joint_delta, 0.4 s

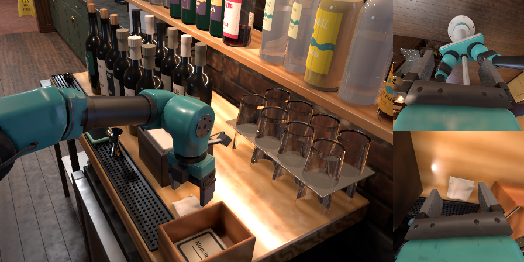R joints 14 24 81 -22 67 0, 602 -543 49, 7 -3 -100, -13 -99 2, 75. L joints -60 18 81 -10 98 30, 361 -69 316, 0 0 -100, -51 -86 0, 94. Camera 84 -852 577, 73 43 -52, 53 -85 4

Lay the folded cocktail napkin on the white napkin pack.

R501492518488480723501
